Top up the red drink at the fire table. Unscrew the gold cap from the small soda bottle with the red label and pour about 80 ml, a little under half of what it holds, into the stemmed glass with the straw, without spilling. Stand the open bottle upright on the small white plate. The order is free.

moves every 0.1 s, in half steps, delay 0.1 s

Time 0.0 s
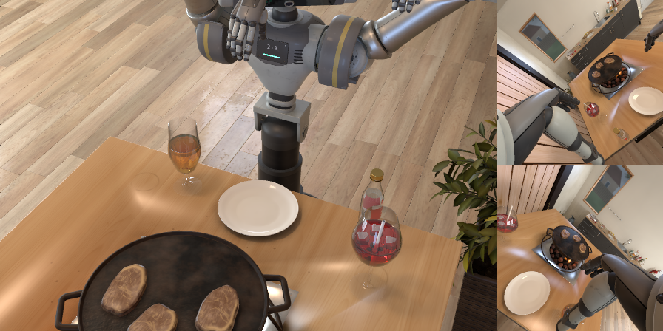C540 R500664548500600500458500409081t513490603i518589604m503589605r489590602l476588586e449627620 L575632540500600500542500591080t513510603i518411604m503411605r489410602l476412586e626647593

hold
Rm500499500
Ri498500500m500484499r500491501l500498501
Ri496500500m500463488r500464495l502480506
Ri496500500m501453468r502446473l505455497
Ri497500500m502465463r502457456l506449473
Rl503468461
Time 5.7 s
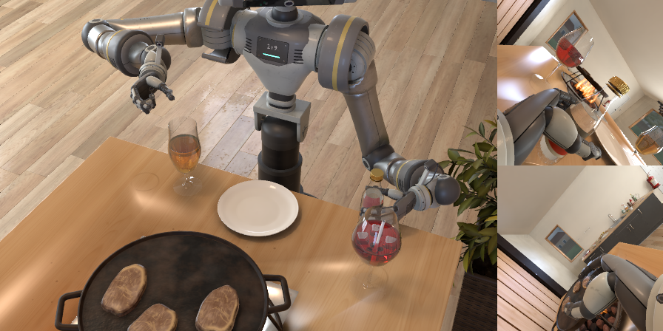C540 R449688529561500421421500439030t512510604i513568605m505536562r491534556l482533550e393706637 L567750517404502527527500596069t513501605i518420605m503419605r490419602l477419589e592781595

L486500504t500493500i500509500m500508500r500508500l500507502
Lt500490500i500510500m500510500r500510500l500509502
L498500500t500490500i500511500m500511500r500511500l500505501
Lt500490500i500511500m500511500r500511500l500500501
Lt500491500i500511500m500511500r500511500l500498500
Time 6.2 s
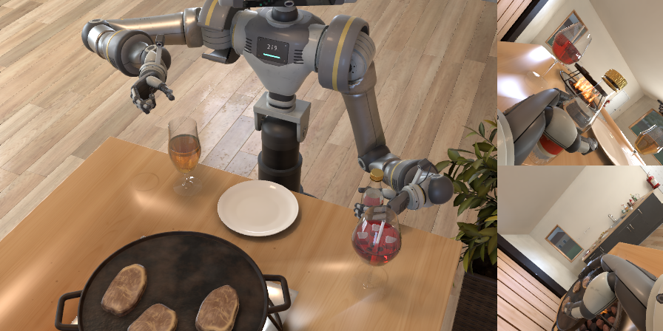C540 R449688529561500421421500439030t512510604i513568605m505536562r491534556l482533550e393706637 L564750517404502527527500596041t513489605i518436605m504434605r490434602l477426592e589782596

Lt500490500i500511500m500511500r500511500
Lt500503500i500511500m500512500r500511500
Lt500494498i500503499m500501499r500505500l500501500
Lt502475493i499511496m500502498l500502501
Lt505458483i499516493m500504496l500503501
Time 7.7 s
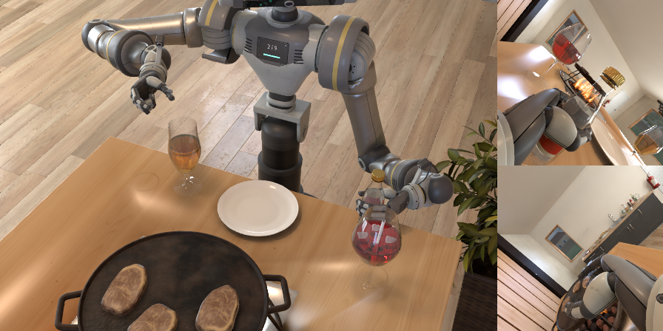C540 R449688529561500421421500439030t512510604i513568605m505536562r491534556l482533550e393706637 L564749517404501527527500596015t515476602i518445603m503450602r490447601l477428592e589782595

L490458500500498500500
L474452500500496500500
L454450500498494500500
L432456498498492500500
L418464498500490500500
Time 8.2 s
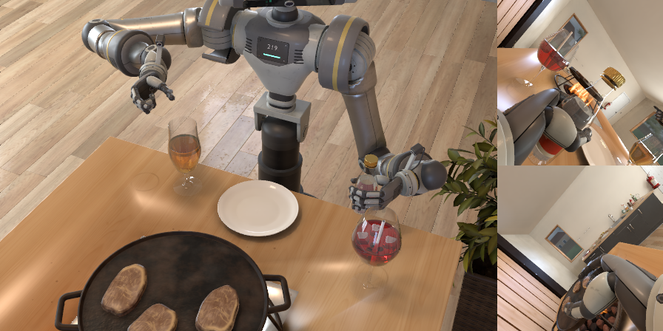C540 R449688529561500421421500439030t512510604i513568605m505536562r491534556l482533550e393706637 L555737517403501523523501597015t514476602i518446603m503451601r489448601l477427592e587782593

L408468499500490500500e482506502
L402470499498488500500e502500506
L402472499498488500500e502500500
L402474499500488500500e482504488
L400472499500488500500t500471489i499518494m500502499l501502500e480502478
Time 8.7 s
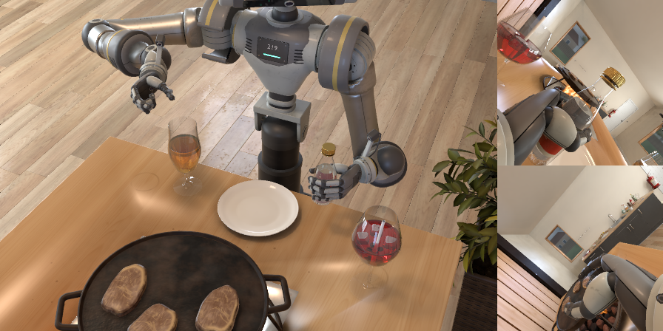C540 R449688529561500421421500439030t512510604i513568605m505536562r491534556l482533550e393706637 L529729516401501513513501599015t514476602i518446603m503451601r489448601l477427592e583783592

L400472499500488500500e482498470
L402472499498488500500e472498464
L402474497498486498500e466498456
L398474497500486498500e462494450
L398474497500488500500e456490448
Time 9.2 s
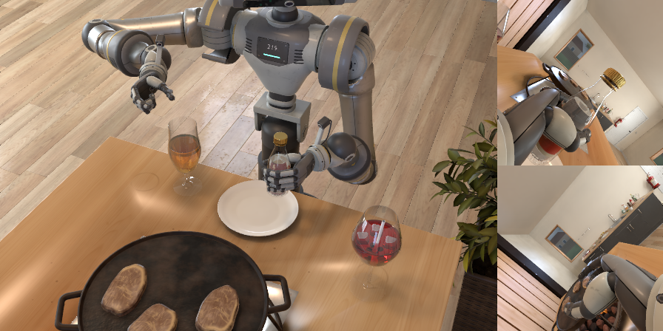C540 R449688529561500421421500439030t512510604i513568605m505536562r491534556l482533550e393706637 L502722515400501502502502600015t512476602i517446603m503451601r489447601l477428592e575782582

L400474497500488500500e448488446
L402472497498488500500e440486446
L400472497498488498500e436480446
L398472497500488498500t502472490i500517495r501507498l500503500e436474444
L400472499500488500500e436468444
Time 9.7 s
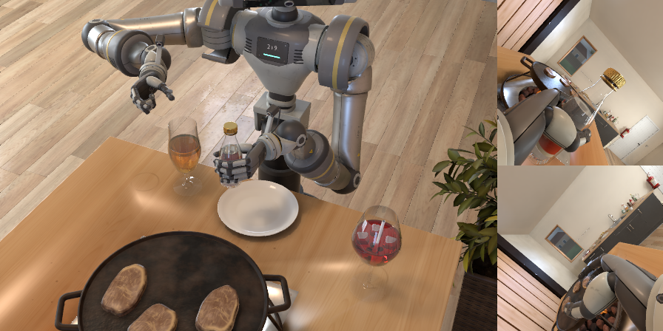C540 R448688529561500421421500439030t512510604i513568605m505536562r491534556l482533550e393706637 L478716515400500493493503600015t512476602i517446603m503451601r489447601l477428592e563779571

L404474499500488500500e438466446
L416476498500490500500l500503500e448462450
L430480498500492500500e458464456
L452486498498494498500e470472468
L468490500500496498500m501502499l500504500e480482480
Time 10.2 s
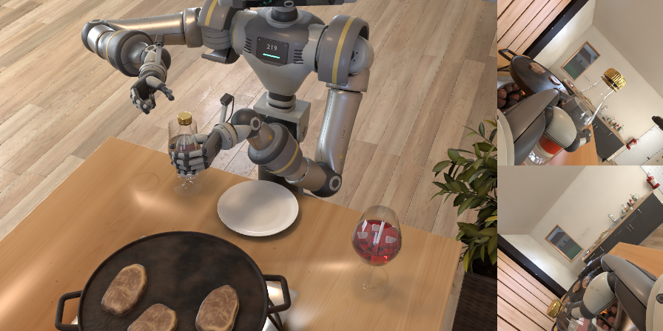C540 R448688529561500421421500439030t512510604i513568605m505536562r491534556l482533550e393706637 L454709514401500483483504599016t512477602i518446603m503451601r490447601l478430591e546769556

L484494500500498500500e490490490
hold
Lt503471490m500502498r501508497l499504501
hold
hold
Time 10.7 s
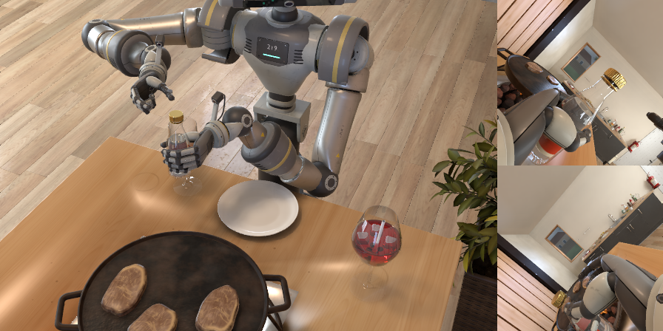C540 R449688529561500421421500439030t512510604i513568605m505536562r491534556l482533550e393706637 L452709514402499482482504598016t513477602i518446603m504451600r490448601l477433591e545767555

hold
R500494500e502512496 L500494502e478508528
R502482500e506530488 L500480502e438512580
R500468502e510538480 L500464502t502471489m500502499r500506498l500502500e413496610
R496460502e514534478 L500458500e411474611
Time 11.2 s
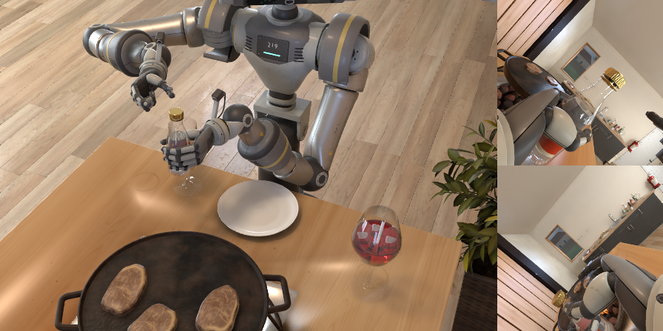C540 R449685529561500421421500439030t512510604i513568605m505536562r491534556l482533550e393709636 L452706514402500483483503598016t513477602i518446603m504451600r490448601l477433592e539769563

R498462500e516532476 L500462500e419460598
R502472498e518538474 L500472500e428460586
R502486500e518540478 L500486500e446474562
Re510526488 Le472490530
hold
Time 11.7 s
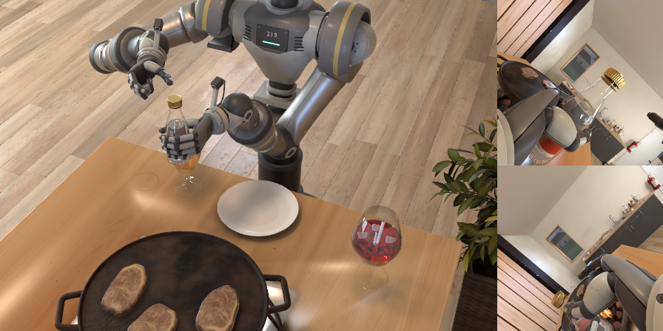C540 R448678529561500421421500439030t512510604i513568605m505536562r491534556l482533550e398720630 L452699514402500483483504598015t513477602i518445603m504451600r490448601l477433591e519761588

L502498500
hold
Re504508496
Re514534488
Re528554476
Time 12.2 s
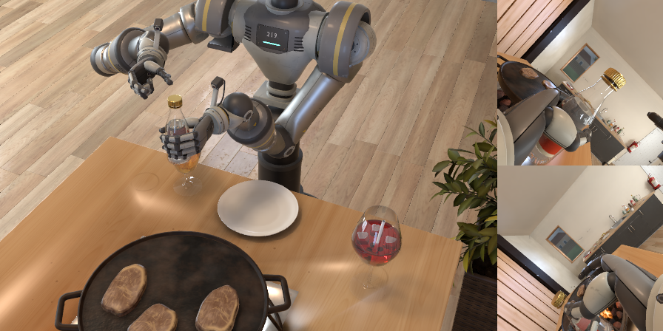C540 R448678529561500421421500439030t512510604i513568605m505536562r491534556l482533550e399723629 L452699514402500482482504598015t513477602i518445603m504451600r490448601l477433591e519761588

Re536564470
Re542564466
Re550564462
Re556564458
Re562560456
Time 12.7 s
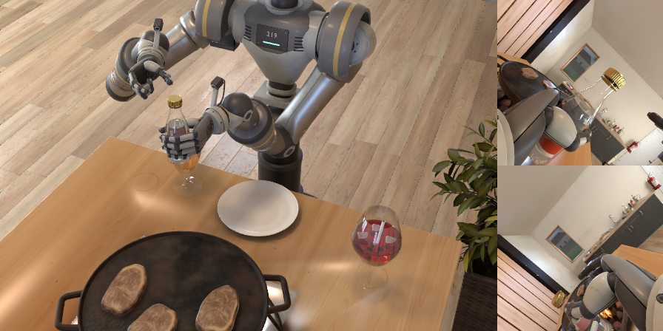C540 R448678529561500421421500439030t512510604i513568605m505536562r491534556l482533550e408736622 L452699514402500482482504598015t513477602i518445603m504451600r490448601l477433591e519761588

Re568556454
Re572550454
Re562536462
hold
R500500502500502500500
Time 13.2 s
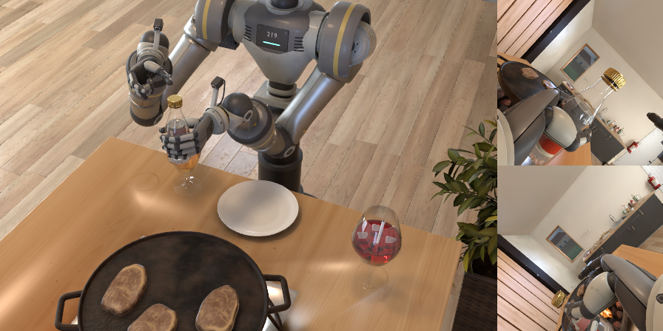C540 R449678529561500421421500439030t512510604i513568605m505536562r491534556l482533550e425750610 L452699514402499482482504598015t513477602i518445603m504451600r490448601l477433591e519761588

hold
hold
R502500498t500501500
R506498494t501504500i500497500
R510498488t500511499i500490499m500500498r500500498l501500498
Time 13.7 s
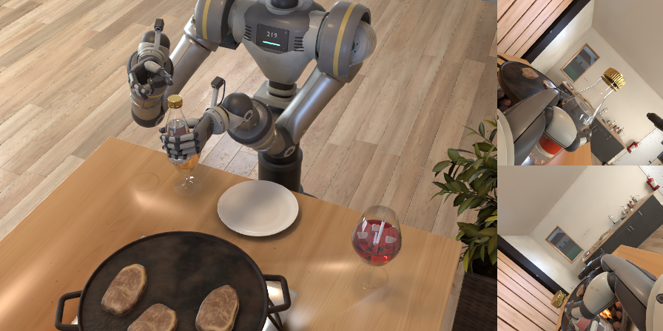C540 R449678529560500420420500440029t513511604i513568605m505536562r491534556l482533550e426750609 L452699514402500482482504598015t513477602i518445603m504451600r490448601l477433591e519761588

R520498480t500503500i500497500m501500500r500500499l501500500
R528498472t500498500i500502500m500500501r501500500
R532498464m500500501r500500501l500500501
R532498462500498500500
R530498464e528496466
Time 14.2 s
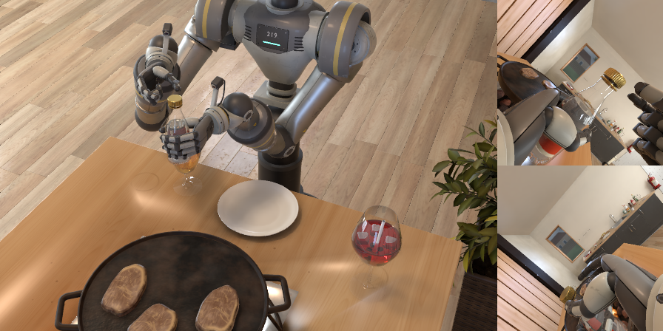C540 R456678521561500421421500439026t513513604i513566605m505536562r492534556l482533550e430749602 L452699514402500482482504598015t513477602i518445603m504451600r490448601l477433591e519761588

R528498468 Lt503471489i499516495m500503498r501507498l498502500
R524498472
R520500478t500502500i500499500
R512500484t500506500i500496500 L500498502500500498500l500503500
R508500490
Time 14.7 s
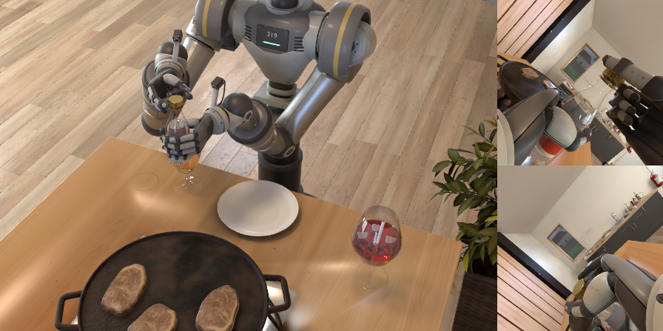C540 R461677514561500421421500439026t513513604i513566605m505536561r492534556l482533550e435748596 L452699513402500482482503598015t514476602i517445603m504452600r490448601l476433591e519761588

Ri500495500
Rt500504500i500496500 Lt501472490i500518496l500503500
R502502498i500496500
Rt500503500i500496500
Rt500503500
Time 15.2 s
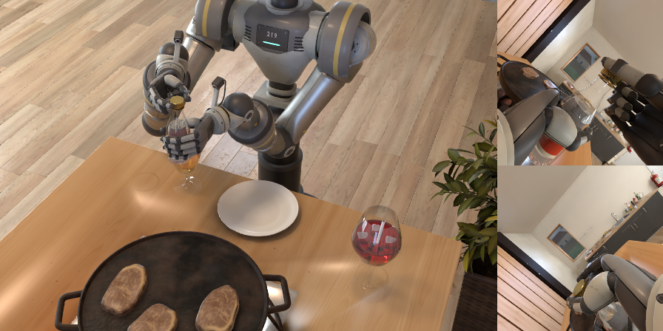C540 R461677513561500421421500439015t513520604i513559605m505536561r492534556l482533550e436748596 L453699513402500482482503598016t515476602i516443604m504452600r490448601l476436591e519761588

Rt500504500i500496500 Lt500471489i501519494l501503500
hold
Rt500507498i500493498
Rt502523492i503478492m500500499r500500498l500500498
Rt504537481i506465481m500500498
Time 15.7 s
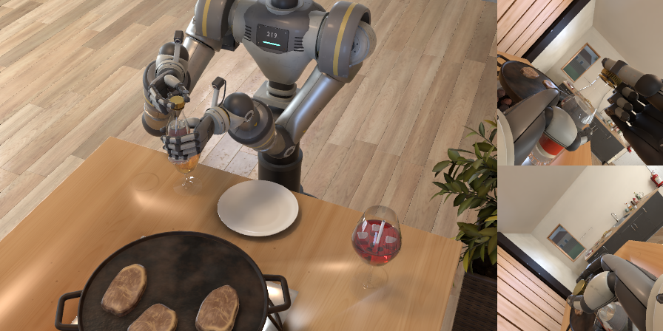C540 R461677513561500421421500439011t513523604i513556605m505536560r492534556l482533550e436748596 L453699513402500482482503598015t515476602i517445603m504452600r490448601l477436591e519761588

Rt505540478i507464478m500500498r500500497l501500498
Rt505541477i507466479m500500498l501500498
R502500500500496498500m500500498r500500498 L498498502500504498500e510502484
R502500500500490498500t505540476m500500499r500500498l500500498 L498498502500510498500e522506466
R502502500500482500500m500499499r500500498l500500498 L498498502500518498500e540510446
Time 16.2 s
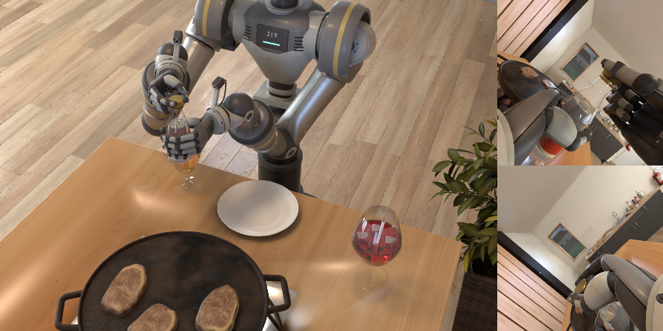C540 R462677513564500423423500436007t513526604i514551604m505540554r492534552l482533547e435748596 L452699514401500486486503599015t514476602i518445603m504452600r490448601l477436591e521762585

R502502500500474500500 L498498504500526498500e558508426
R500502500500468500500t505538478m500498500r500500498l500501498 L498498506500534498500e577502406
R500500500500462500500 L498498506500538498500t500471489i499516496r501508497l501503500e593492391
R502500500500458498500 L498496506500540498500e599480389
R502500500500458498500i506470480r500501498l500501498 L500498508500542498500e601464391
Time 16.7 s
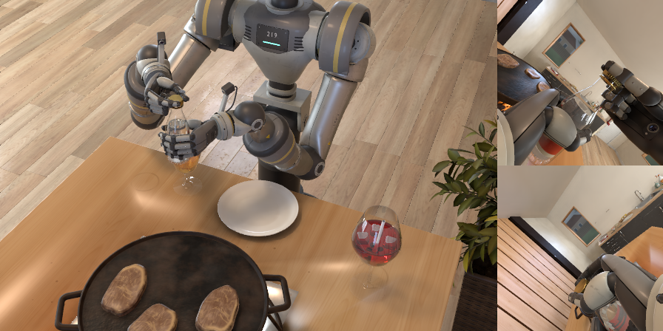C540 R462677514584501445445500416005t514525604i514549603m506538548r492533549l482534544e426743600 L452699516401500515515504599015t513476602i517445603m504451600r490448601l477435591e542761561

R502500500500458498500 L500498508500544498500e595452401
R504500500500456498500e490484492 L502498506500544498500i500518495r500507497e576448420
R504500500500456498500 L502498504500544500500
R504500500500458498500t505539477i506471482r500501500 L502500506500544500500
R502498500500458496500 L502498506500542498500
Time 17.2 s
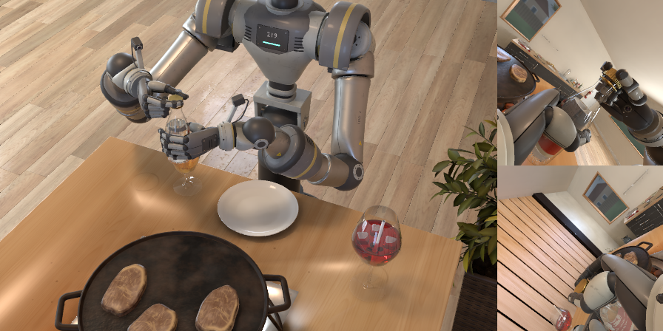C540 R462678515598502480480500402006t514525604i514548603m506538549r492535547l482535543e422738598 L453699519414500552551503586016t512477602i517445603m504452600r490449600l477435591e560749542

R504498500500458496500 L502498504500542498500t503470489i500517495r501506498
R504498500500464498500 L502498504500542500500
R504500502500470498500i506471481r499501499 L502498504498542500500
R504500502500476498500 L502498506498542500500
R504500502500484498500 L502498506498542500500
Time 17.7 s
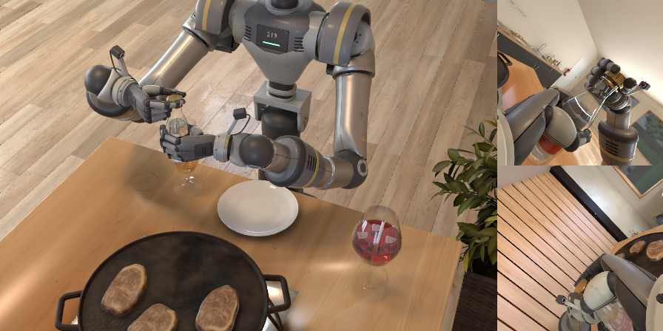C540 R462677516600501508508500400006t514525604i514548603m506538550r491536547l482535543e424733592 L455699521436500577577503564016t512477602i518445603m504452600r490448600l478435591e558744537

L504498504500538502500
R504500502 L502498504500532502500
L502498504498524500500t503470489l499503501
Rt502531485i504477487m500500502 L502498502498516500500
Rt500512497i501491497m500500501
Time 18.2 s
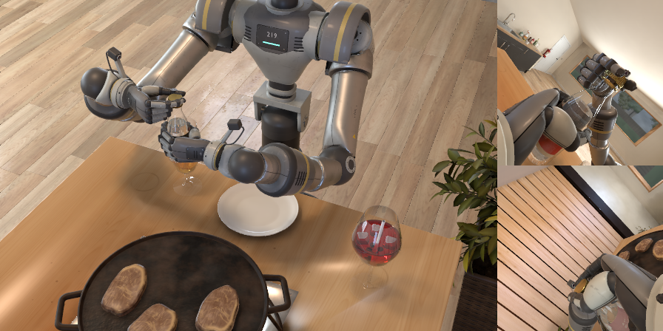C540 R462677516599501513513499401006t514525604i514548603m506538550r491536547l482535543e425732591 L457699522460500592592503540016t513477602i518445603m504452600r490449600l477435591e550739535

Rt500499500i499500500 L498498500500504502500
Ri500501500 L498498502
Rt500500499
Rt500500499i501500499
Rt500498500i500502500m500499502r500500501l500500501
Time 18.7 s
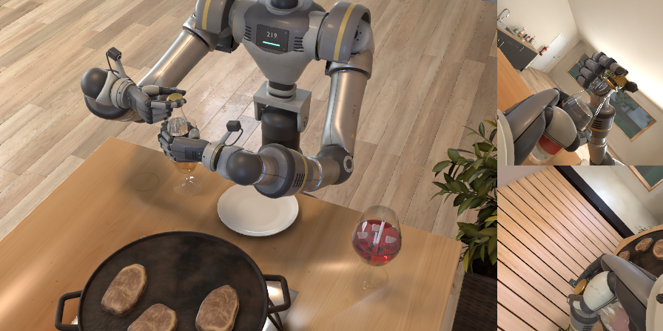C540 R463677516599500513513500401010t514522604i514551604m506538550r491536547l482535543e425732591 L457699522462500593592504538016t513477602i518445603m504452600r490449600l477434591e549738535

Rt499494500i499508500m500499505r500499503l500499503
Rt498489500i499515501m500498509
Rt498490501i499516501r500499505l501498504
Ri500509501m499500511l500500503 Li499515496r500505499l500503500
Rt500498500m499501509r500500503
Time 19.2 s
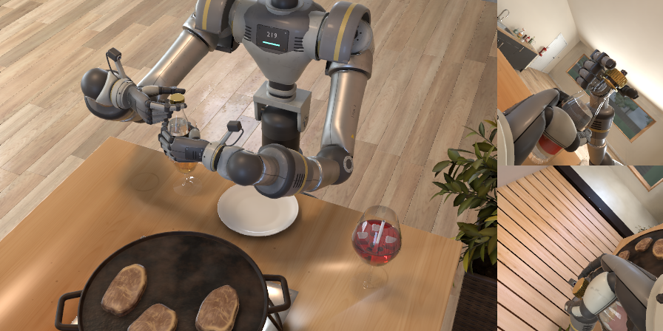C540 R462677516599500513513500401028t513512604i513567605m506536557r491535551l482533547e425732591 L457699522462499592592504538016t513477602i518446603m504452600r490448600l478434591e549738535

Rm499502510l500500501
Rm500502508r500500502l501500501 Lt505470489r500507498
hold
Rl501500501
hold
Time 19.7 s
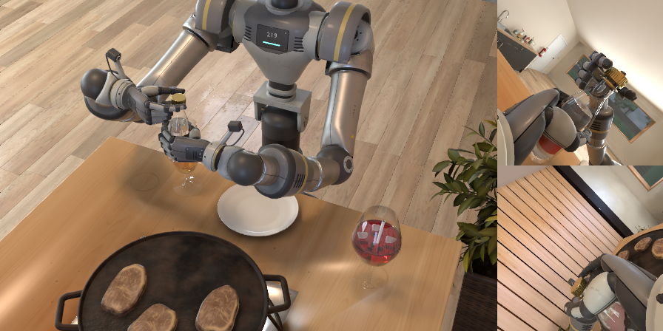C540 R462678516599500513513500401029t513511604i513568605m505537565r491535554l482534549e425733591 L457698522462499592592505538016t512477602i519446604m504452600r490447601l478433591e549738535

Rr500499501
Rl500499501
R498498500m500501503
R490498500m500501502
R480496498502502502500
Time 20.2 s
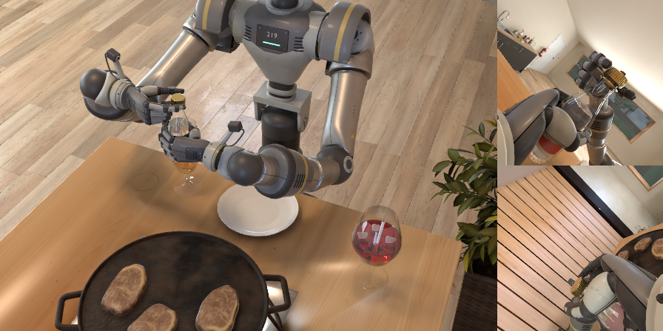C540 R462678516599500513513500401029t513511604i513568605m505537566r491534556l482533550e425732591 L457698522462499592592505538016t513477602i519445604m504452600r490448601l478434591e549738535

R470494498504506506500 L498502502498500496500
R466496500512512510500m500500497 L500500500498496498500i499517495r501507498l499502500
R468494504520520516500m500499496 L500500500498490498500
R478490508528530522500m500499496 L498504500500482500500
R488488512532538528500e452454528 L498508500500476500500m500502499l499503501
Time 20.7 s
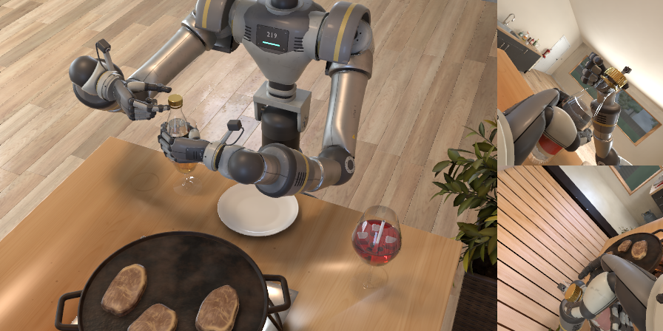C540 R454676516599510499497515401029t513511604i513568605m505537564r491534556l482533550e416726595 L456699522455500589589503545016t514477602i518445604m504452600r490448601l477435591e551740535

R494486514536542532500e458444520 L498510498500468500500
R498484514538542532500 L496510496498462500500
R500484512540542532500 L496512496498460498500
R502484512540544532500 L496512496500458498500
R506486510540544534500 L498512496500458500500r500506498l500502500
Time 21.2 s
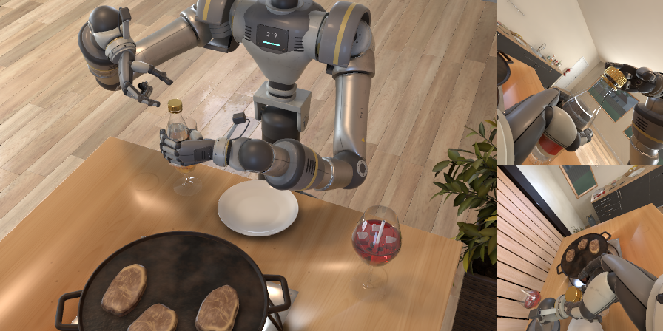C540 R452674518585544471453540422029t513511604i513568605m505537563r491534556l482533550e408707597 L454703520428501569569503572016t514477602i518445604m504452600r490449601l477435591e561746539

R510486508540544534500 L498512496500460500500
R512488506538544532500e514396476 L496512496500460500500e500534532
R512490504538542532500e518384484 L496512496498458500500
R512492502540542532500e530376486 L496512496498458500500
R516494500540544532500e546378482 L498512494500458500500e460548558
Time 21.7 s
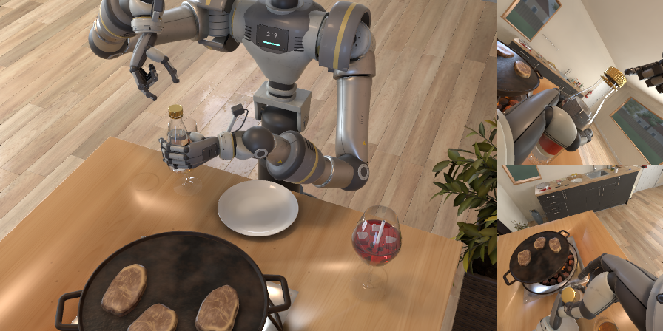C540 R454672519553577466416542464029t513511604i513568605m505537563r491534556l482533550e412678592 L452706518407500537537504593016t514477602i518445604m504452600r490449601l477435591e560756548

R520500494540544534500e562386478 L500512492500458500500e462538554
R522506490540542534500e578384482 L500512492500458500500e466530546
R522508488540542532500e598380485 L498512494500458498500e466524542
R518510488538542532500e618392485 L498512494500458498500e466520538
R516510488534538530500e626418481 L500510496500464500500t502470489l501502500e470514532
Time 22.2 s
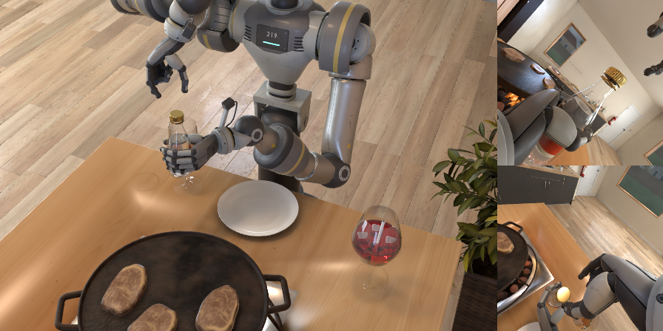C540 R458674517516598485403518514029t513511604i513568605m505537563r491534556l482533550e436647587 L452710515400500500500504600016t514477602i518445604m504452600r490449601l477435591e551763561

R514510486528532524500e622446479 L502508496500470500500e476510524
R510508488520522518500e596470481 L500508496502478498500e484504514
R504504494512514512500e564486488 L498504498500486498500e490500506
hold
R500502500502502502500 L498500500500498500500
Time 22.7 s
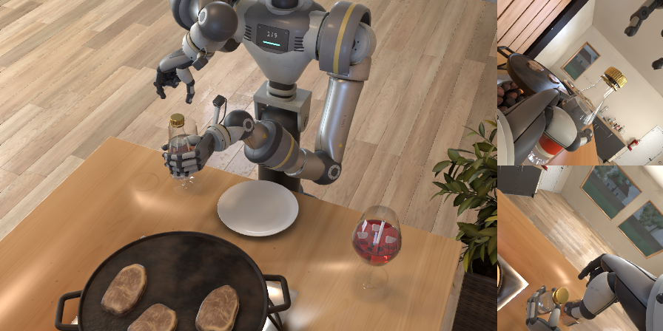C540 R460675515500600500406500533029t513511604i513568605m505537563r491534556l482533550e456639583 L452711514401500483483504598016t514477602i518445604m504452600r490449601l478435591e548765565

R500502500
hold
Rt500502500i500498500
R500506502t500505500i500495500
R500514502t501516498i501484498m500500498r500500498l500501499
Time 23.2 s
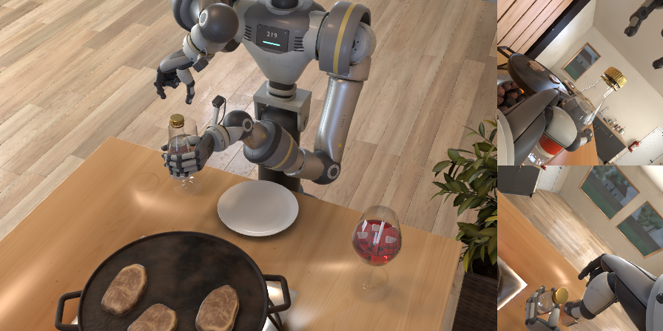C540 R460676516500600500406500533026t513513604i513566605m505537563r491534556l482533550e457639582 L452711514402500482482504598016t514477602i518445604m504452600r490449601l478435591e547765565

R500524500t500503500i500496500m500500499r501500500l501500500
R502532500t499496500i499504500
R502538500t499492501m500500501r500500501l500500501
R500538500
R500532502
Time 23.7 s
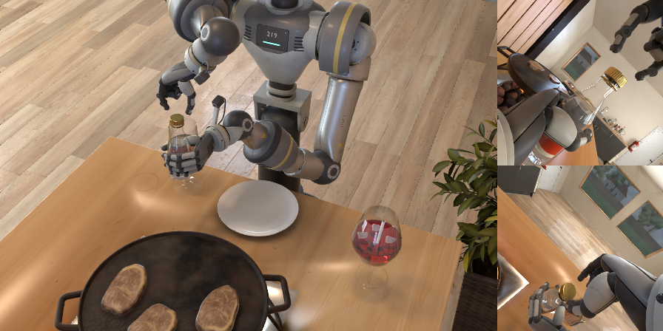C540 R460685515500600500406500533025t512514604i512565605m505536562r492534556l482533550e455641581 L452711514402500482482504598016t514477602i518445604m504452600r490449601l478435591e547765565

R500524502t500503500i500498500
R500516500t500506500i500495500
R500510500
Rt500504500i500495500
Rt500504500i500495500
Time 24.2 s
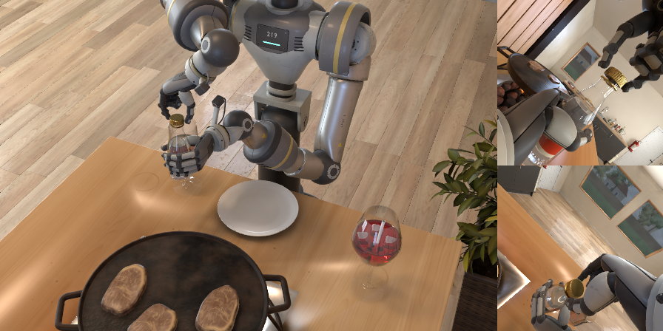C540 R460689515500600500406500533018t512519604i513561605m505536562r492534556l482533550e453642581 L452711514402500482482504598016t514477602i518445604m504452600r490449601l478435591e547765565

Ri501500500
Rt501504499i501495499l501500499
Rt501516495i502482495m500500498r500500498l501500498
Rt502518494i503479493m500500497
Ri503480494r500500497l501500498
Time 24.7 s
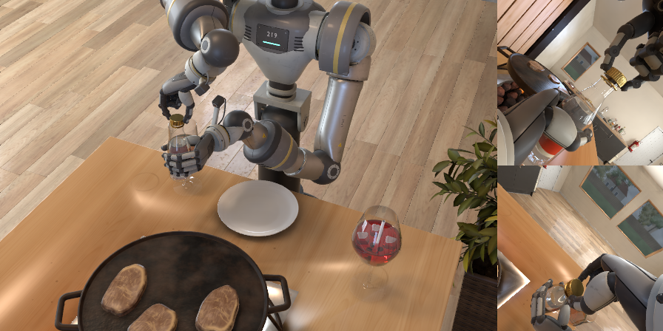C540 R460689516500600500406500533013t513523604i513559605m505536560r492534554l482533549e453642581 L452711514402500482482504598016t514477602i518445604m504452600r490449601l478435591e547765565

R500500500500498500500t502519494i503479493m500500497l500500498 L500498502500500498500
R500500500500490500500t502520494i502478493r500500498 L500498502500504498500t501470489l500502500e512494484
R502498500500478500500t502521493i502477492m500500497r500500498l500500498e494486514 L500498504500508500500e524490470
R502498500500460498500r500500498 L500498504498514500500e540480454
R500498500500442500500m500500497r500500498l501501498 L500498504498522498500e552472442
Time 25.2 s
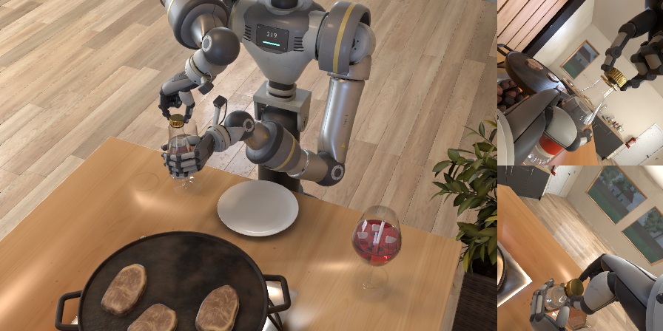C540 R460689516500600501403500522012t513523604i512558605m505537557r492533551l482533546e453641582 L452711514401500487487503599016t514477602i518445604m504452600r490449601l477435591e550764562

R500498500498426500500r500500498 L498498506500530498500
R502498500498414498500 L498500508500536498500e558462444
R500498500500410498500m500501498r500501498l500500498 L498500508498538498500e560454442
R502498500500410500500t502518494i504480494 L500500506496536498500e558446442
R502498498500408500500t502519493i504479493 L500498506498536498500
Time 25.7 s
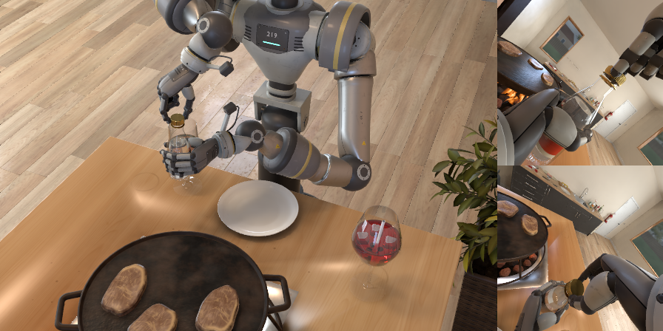C540 R460689516500600500417500444013t512522604i512558605m505537553r492534548l482534544e435638595 L452711517402500520520503598016t514477602i518445604m504452600r490449601l477435591e567752544

R502498500500408498500t502521493i504477493r500501499l500501499 L500498508498538498500
R500498500500410498500t503524491i503475490 L500500508498538498500
R500498500500410500500t505526490i504474490e438540530 L500500508498536498500e544386434
R500498500500418500500t504522492i504478492m500501499r499501499l500501499 L500500506498534498500e534370436
R502498500500426498500t503514496i502486496 L502498504498530498500
